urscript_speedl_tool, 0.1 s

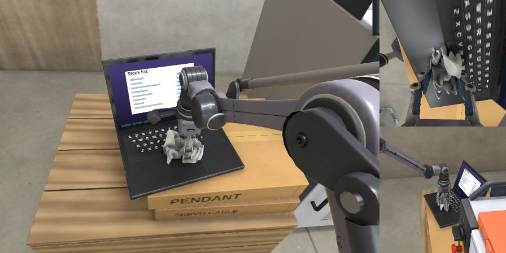R 36 542 428, 1 100 -1, -10 1 100, 51. Camera 1368, 6 72 69, 100 -9 0

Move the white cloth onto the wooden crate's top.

speedl(in_tool([0.000, 0.000, 0.000, -0.01, 0.02, 0.00]), a=5)
rq_move(154)
